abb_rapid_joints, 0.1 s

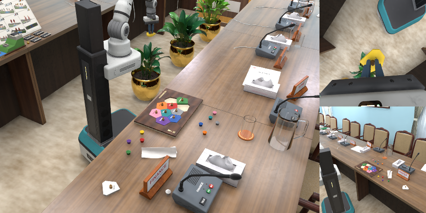R joints -21 30 118 0 32 -47, 490 167 108, 0 0 -100, -92 38 0, 12. Torso joints 486. Base. Camera -1082 -1554 1105, 57 57 -59, 73 -69 3
MoveAbsJ [-21.1,29.9,118.1,0.3,31.8,-46.7], vmax, fine, tool0;
g_MoveTo 11.8;
Set_torso [486.2];
Set_base [0.0,0.0,0.0];

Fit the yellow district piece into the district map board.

MoveAbsJ [-21.0,29.7,118.3,0.5,31.7,-47.0], vmax, fine, tool0;
g_MoveTo 0.0;
Set_base [-46.9,-3.1,5.8];
